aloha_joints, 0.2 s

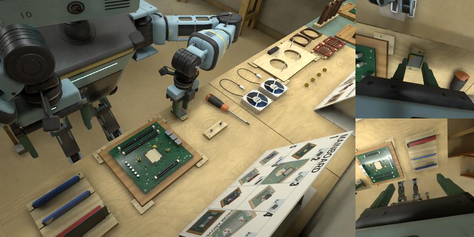R joints 142 41 -68 112 -59 116 -99, 390 -186 267, 0 0 -100, 0 -100 0, 110. L joints 123 62 -87 142 95 -92 81, 336 234 37, 0 0 -100, -1 100 0, 38. Torso joints 351. Base. Camera 779 -249 721, -45 49 -75, 66 74 8
[2.152, 1.083, -1.519, 2.483, 1.655, -1.608, 1.417, 0.34, 2.473, 0.714, -1.180, 1.947, -1.038, 2.018, -1.728, 1.00, 0.351, 0.000, 0.000, 0.000]

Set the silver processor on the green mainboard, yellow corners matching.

[2.135, 1.084, -1.530, 2.492, 1.621, -1.598, 1.423, 0.34, 2.473, 0.714, -1.180, 1.948, -1.038, 2.017, -1.728, 1.00, 0.351, 0.000, 0.000, 0.000]
